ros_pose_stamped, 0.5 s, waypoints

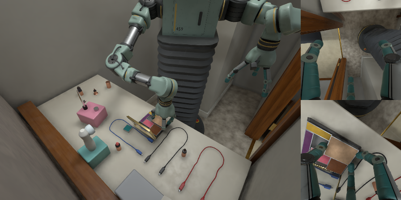R 466 -55 29, 0 0 -100, 44 90 0, 61, tips 0 -72 147, 19 12 147, -19 12 146. L 359 276 260, 0 0 -100, 0 -100 0, 142, tips 0 82 147, 71 -41 147, -71 -41 147. Base. Camera 950 4 652, -71 -18 -68, -22 97 -3
right_pose: {position: {x: 0.4663, y: -0.0553, z: 0.0295}, orientation: {x: -0.225, y: -0.974, z: 0.000, w: 0.000}}
right_gripper: {position: 0.0615}
right_thumb: {thumb_x: 0.0000, thumb_y: -0.0720, thumb_z: 0.1467}
right_index: {index_x: 0.0190, index_y: 0.0118, index_z: 0.1468}
right_middle: {middle_x: -0.0186, middle_y: 0.0117, middle_z: 0.1464}
left_pose: {position: {x: 0.3594, y: 0.2756, z: 0.2597}, orientation: {x: 1.000, y: 0.000, z: -0.001, w: 0.001}}
left_gripper: {position: 0.1421}
left_thumb: {thumb_x: 0.0000, thumb_y: 0.0820, thumb_z: 0.1466}
left_index: {index_x: 0.0711, index_y: -0.0411, index_z: 0.1465}
left_middle: {middle_x: -0.0711, middle_y: -0.0410, middle_z: 0.1465}
base: {forward: 0.0000, left: 0.0000, turn_left: 0.000}

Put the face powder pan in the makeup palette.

right_pose: {position: {x: 0.4668, y: -0.0555, z: 0.0277}, orientation: {x: -0.225, y: -0.974, z: 0.000, w: 0.000}}
right_gripper: {position: 0.0464}
right_thumb: {thumb_x: 0.0000, thumb_y: -0.0671, thumb_z: 0.1477}
right_index: {index_x: 0.0196, index_y: 0.0086, index_z: 0.1465}
right_middle: {middle_x: -0.0189, middle_y: 0.0086, middle_z: 0.1459}
left_pose: {position: {x: 0.3595, y: 0.2758, z: 0.2596}, orientation: {x: 1.000, y: 0.000, z: -0.001, w: 0.001}}
base: {forward: 0.0000, left: 0.0001, turn_left: 0.000}
